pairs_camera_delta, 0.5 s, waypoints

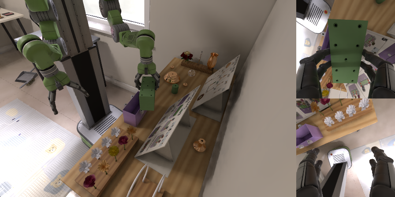R -353 11 714, 18 74 65, -77 52 -38, 126, tips 18 -74 147, 18 74 147, -18 74 147, -18 -74 147. L -3 -70 864, 3 74 67, 100 2 -7, 72, tips 18 46 147, 18 -42 147, -18 -43 147, -18 45 147. Base. Camera 1535, 2 -71 -70

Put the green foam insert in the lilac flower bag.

R: position x=+0 y=+0 z=+0 | L: position x=-70 y=+5 z=+3 rotation rx=-2.1 ry=+16.9 rz=+13.1 grip=-15 thumb thumb_x=+0 thumb_y=-7 thumb_z=+0 index index_x=+0 index_y=+16 index_z=-2 middle middle_x=+0 middle_y=+16 middle_z=-2 ring ring_x=+0 ring_y=-20 ring_z=-2 | base forward=+0 left=+0 turn_left=+0.0
